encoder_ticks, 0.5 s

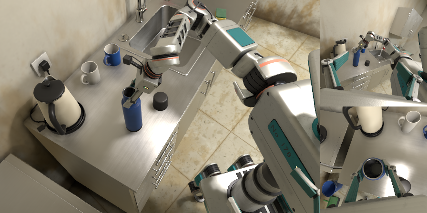R joints 115 66 -93 122 -137 114 36, 535 -386 229, 47 -16 -87, -32 -95 0, 55. L joints 69 39 -10 134 -92 79 -6, 328 85 488, 10 -98 -14, -99 -11 5, 144. Torso joints 305. Camera 581 158 990, -17 -52 -84, -96 27 2
3358,2798,995,3442,485,3348,2453,55,2837,2489,1929,3569,1003,2947,1983,144,305

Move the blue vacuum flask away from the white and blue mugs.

3348,2801,994,3449,480,3339,2463,46,2836,2489,1930,3570,1003,2947,1983,144,305
